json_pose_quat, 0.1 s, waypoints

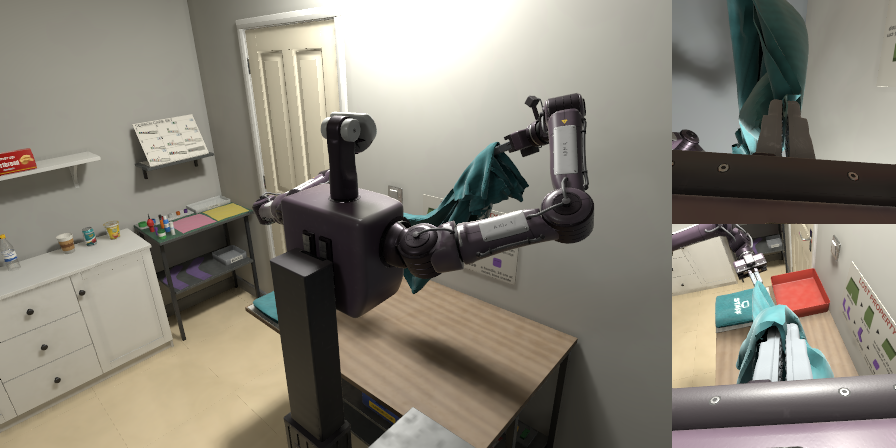R 526 -167 774, 16 87 -47, 98 -18 0, 3. L 513 254 472, 17 -92 -34, 98 18 1, 3. Base. Camera -675 -740 1100, 63 67 -39, 71 -70 -7
{"right": {"position": [0.526, -0.167, 0.774], "rotation": [0.331, -0.659, -0.547, -0.396], "gripper": 0.003}, "left": {"position": [0.513, 0.254, 0.472], "rotation": [0.443, 0.525, 0.628, -0.364], "gripper": 0.003}, "base": [0.000, 0.000, 0.000]}

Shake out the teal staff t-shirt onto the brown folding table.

{"right": {"position": [0.523, -0.193, 0.752], "rotation": [0.336, -0.654, -0.551, -0.394], "gripper": 0.000}, "left": {"position": [0.515, 0.297, 0.562], "rotation": [0.443, 0.525, 0.629, -0.364], "gripper": 0.005}}
